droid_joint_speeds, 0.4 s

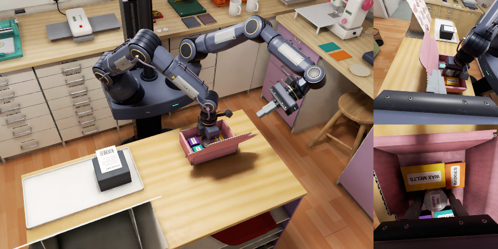R joints -37 59 0 85 -28 47 -31, 461 93 19, 10 0 -99, 99 -3 10, 58. L joints 22 46 17 47 22 98 -96, 579 231 251, -8 -82 -57, -100 3 8, 0. Torso joints 506. Base. Camera 1211 -355 1051, -62 29 -73, 40 92 2

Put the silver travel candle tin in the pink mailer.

[-0.01, -0.05, 0.01, 0.00, 0.01, 0.05, -0.01, 0.44, 0.00, 0.00, 0.00, 0.00, 0.00, 0.00, 0.00, 1.00, 0.000, 0.000, 0.000, 0.000]
